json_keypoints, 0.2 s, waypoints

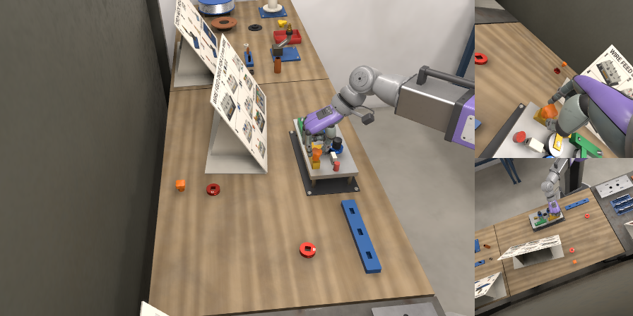R 468 -493 123, 0 1 -100, 99 -13 0, 9, tips 8 25 123, 22 64 123, 7 35 80, -8 30 74, -18 32 64. Base. Camera 815 267 834, -12 -74 -67, -98 20 -5
{"arm": {"points": [467.7, -493.7, 243.4, 453.6, -491.1, 123.4, 482.3, -494.8, 123.4], "thumb": [8.1, 25.5, 122.9], "index": [22.0, 63.9, 122.7], "middle": [7.0, 35.0, 79.8], "ring": [-8.1, 30.5, 73.6], "little": [-17.9, 31.6, 64.2]}, "base": [0.0, 0.0, 0.000]}

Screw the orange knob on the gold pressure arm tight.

{"arm": {"points": [467.6, -493.2, 243.6, 457.9, -491.2, 123.6, 477.7, -493.8, 123.6], "thumb": [18.9, 38.3, 119.1], "index": [17.0, 52.9, 119.7], "middle": [7.1, 35.2, 79.1], "ring": [-8.1, 30.6, 73.6], "little": [-17.9, 31.6, 64.5]}}
